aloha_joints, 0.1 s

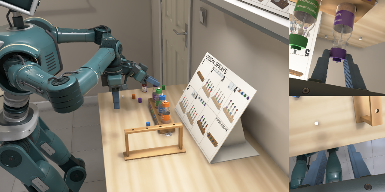R joints 95 62 -85 125 -83 96 -116, 362 -233 1030, 0 0 -100, 0 -100 0, 39. L joints 83 16 -97 100 -152 88 98, 563 24 980, 80 12 -59, -15 99 0, 26. Torso joints 412. Base. Camera 301 -1313 1575, 14 89 -44, 98 -17 -4
[1.446, 0.271, -1.698, 1.739, -2.657, 1.544, 1.719, 0.23, 1.661, 1.080, -1.489, 2.190, -1.445, 1.673, -2.020, 0.35, 0.412, 0.000, 0.000, 0.000]

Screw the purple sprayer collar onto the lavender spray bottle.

[1.446, 0.271, -1.698, 1.739, -2.658, 1.543, 1.719, 0.00, 1.661, 1.080, -1.489, 2.189, -1.445, 1.673, -2.020, 0.35, 0.412, 0.000, 0.000, 0.000]
